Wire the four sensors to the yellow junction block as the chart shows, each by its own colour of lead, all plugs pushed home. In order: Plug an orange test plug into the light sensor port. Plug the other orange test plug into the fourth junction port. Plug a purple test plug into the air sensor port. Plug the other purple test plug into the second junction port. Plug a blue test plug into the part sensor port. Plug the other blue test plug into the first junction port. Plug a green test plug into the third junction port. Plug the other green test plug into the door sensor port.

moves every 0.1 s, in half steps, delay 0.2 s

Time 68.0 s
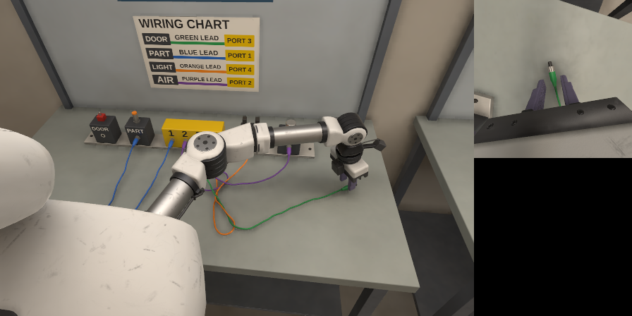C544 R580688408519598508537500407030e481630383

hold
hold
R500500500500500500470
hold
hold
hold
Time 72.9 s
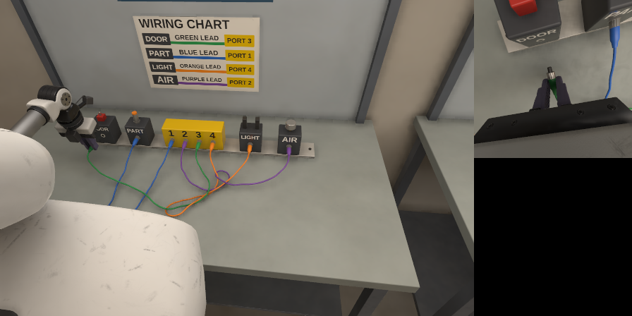C544 R373678447503598520599499488013e361627346

hold
hold
hold
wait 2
R502498527
R507498550
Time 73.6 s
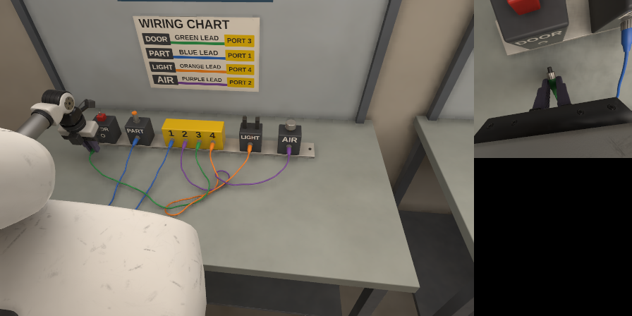C544 R373680448503598521599500488013e361628346

R508500546
R504500528
R500498513
hold
hold
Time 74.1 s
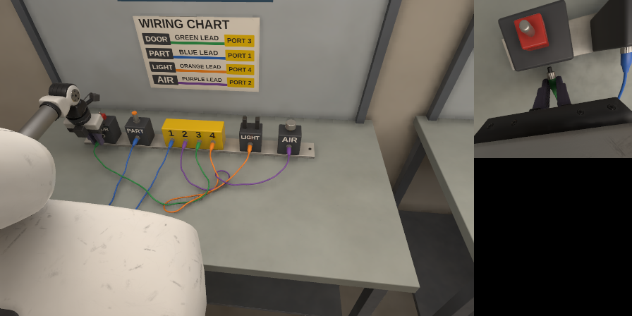C544 R374680457503598521599500488013e367628355

R500500500
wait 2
R500500503
R502500507
R503502510
R502502511
R499500512
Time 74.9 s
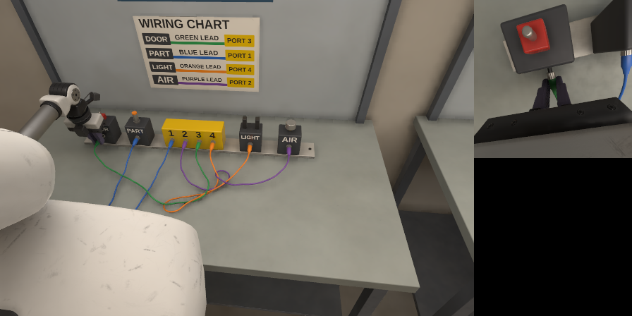C544 R375680458503598521599500488013e368628356

R502498514
R504498515
R504498518
R503500520
R502500517
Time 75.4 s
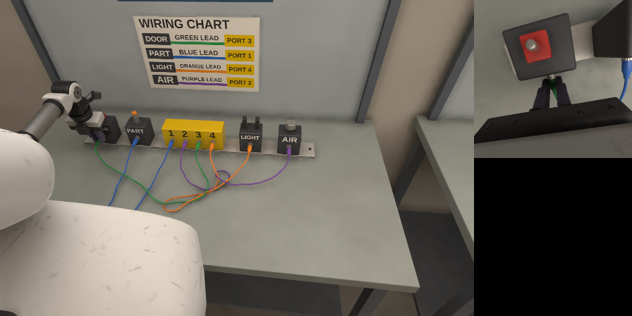C544 R374680460503598519599500488013e370628359

hold
hold
R501500506
R500500497
R501498496
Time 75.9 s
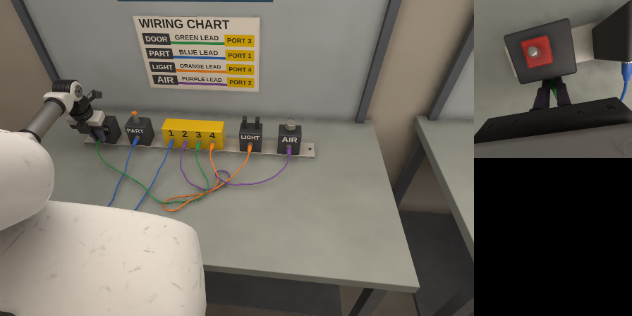C544 R375680461503598519599500488013e370628360

hold
hold
R500498500500500500500
hold
hold
hold
R500498497500500500517
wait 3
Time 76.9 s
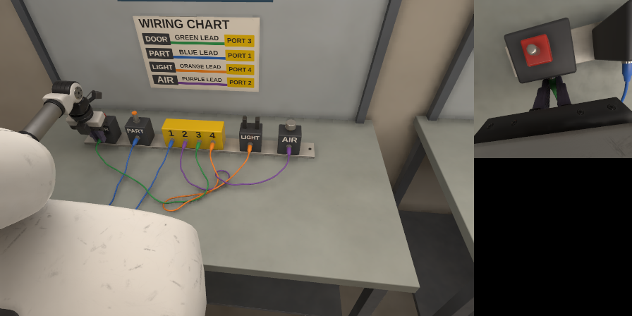C544 R375680461502598521599500488013e369628358

R500500500
hold
R500500500
R500476487
R497448470
R492432447
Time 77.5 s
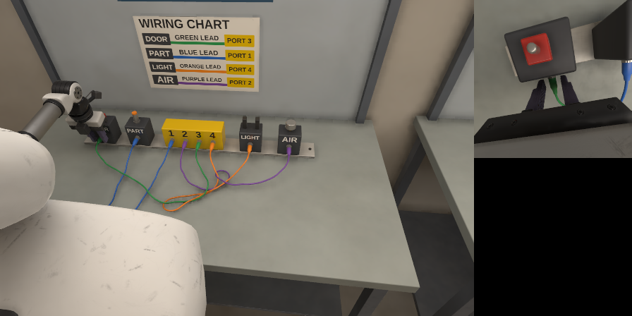C544 R375678460503598521599500488030e368627357

R489432424498500499540
R489444414498500499540
R489456417500500500540
R491468428498500499540
R492474444498500499540
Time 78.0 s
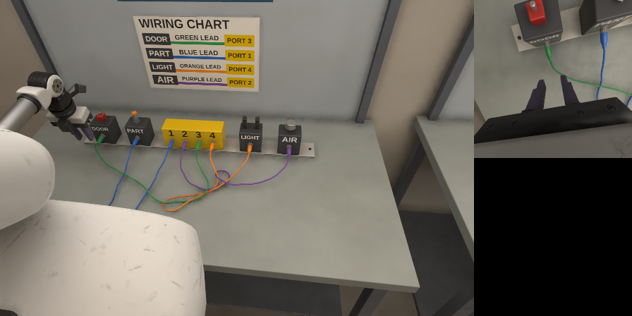C544 R372662441502598521599500488031e360619340

R497486468
hold
hold
R500500500
hold
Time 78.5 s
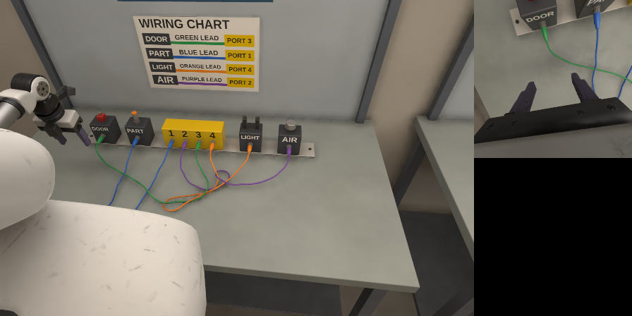C544 R371659433503598521599500488071e357617333

hold
hold
hold
hold
hold
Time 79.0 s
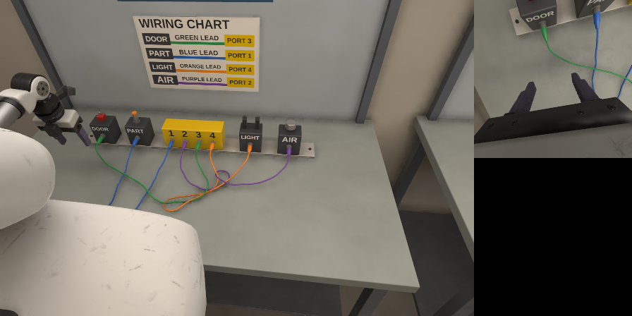C544 R371659433503598521599500488071e357617333

hold
hold
hold
hold
hold
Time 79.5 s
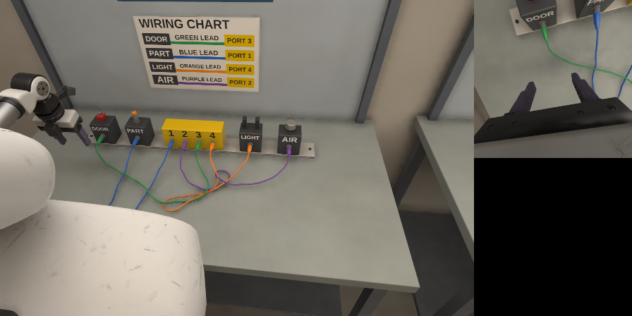C544 R371659433503598521599500488071e357617333

done
